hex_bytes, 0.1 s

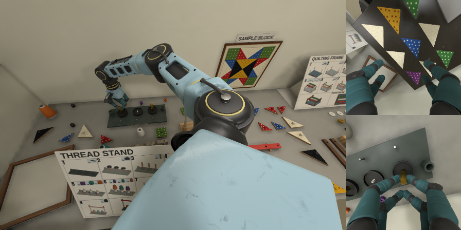R -290 567 509, 0 100 0, -98 0 18, 7, tips 19 -11 130, 19 12 130, -19 5 130, -19 -5 130. L -482 321 -189, 0 100 0, -55 0 -83, 80, tips 18 48 131, 19 -48 131, -19 -49 131, -19 48 131. Base. Head -64 52. Camera 635, 0 79 61, 100 0 0

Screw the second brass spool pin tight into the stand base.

7FE7F48008018008C8FFF800800800800800800800800800800800800800800800800800800467800800800800800800800800800800800800800800800800800
